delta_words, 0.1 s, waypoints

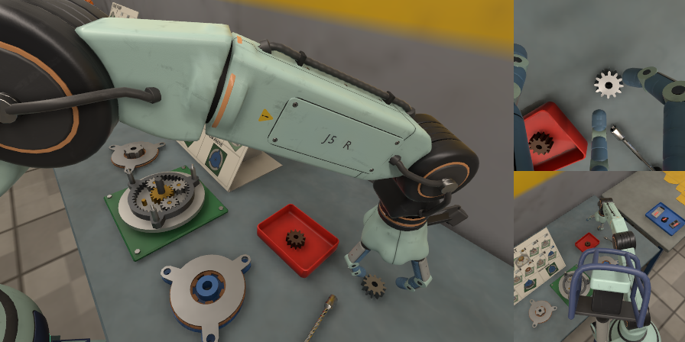R 231 407 253, 18 98 8, -35 14 -92, 88, tips 0 -85 146, 31 18 147, -31 18 147. Base. Camera 465, 2 62 78, 100 -3 0

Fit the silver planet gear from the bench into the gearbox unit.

R right 1 down 9 away 3 tipnear 6 ccw 14 tipleft 10 open 1t500501500i500500500m500500500 B500499500
